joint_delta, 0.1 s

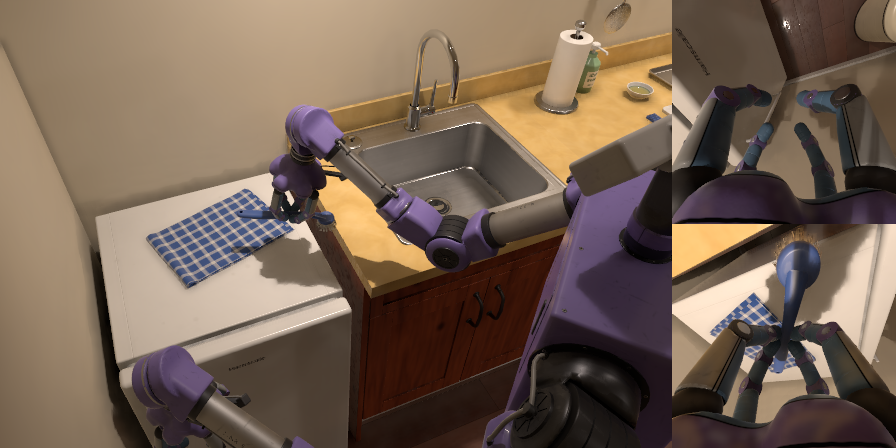R joints 41 -4 84 58 -146 -15, 715 -216 997, 22 5 -97, 25 96 11, 15, tips 0 -17 177, 19 6 178, 4 18 177, -14 -7 176. L joints 27 10 86 72 -139 40, 633 297 866, 7 -14 -99, -96 27 -11, 56, tips 0 38 179, 37 0 179, 0 -37 179, -37 0 179. Camera 152 626 1935, 33 -64 -70, -89 -46 0

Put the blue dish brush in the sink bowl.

R470552565557462554485t503516490i473480481m487475483r519521487 L500499500499499500501t500500499i500500500m500500500r500500500
